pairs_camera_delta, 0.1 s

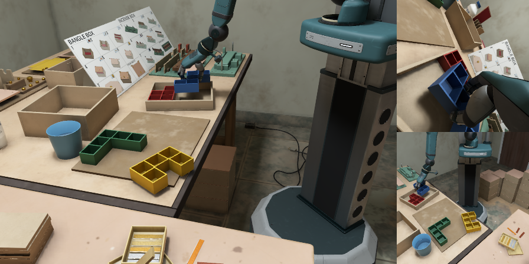R -24 -220 1352, 6 67 74, -100 7 2, 42, tips 15 18 124, 22 75 125, 4 76 125. Base. Camera 555, -3 -87 -49

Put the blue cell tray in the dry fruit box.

position x=+1 y=+6 z=+2 rotation rx=+0.4 ry=-0.4 rz=+0.7 grip=-15 thumb thumb_x=+4 thumb_y=+41 thumb_z=-15 index index_x=-1 index_y=-28 index_z=-8 middle middle_x=+0 middle_y=-16 middle_z=-5 | base forward=+0 left=+0 turn_left=+0.0
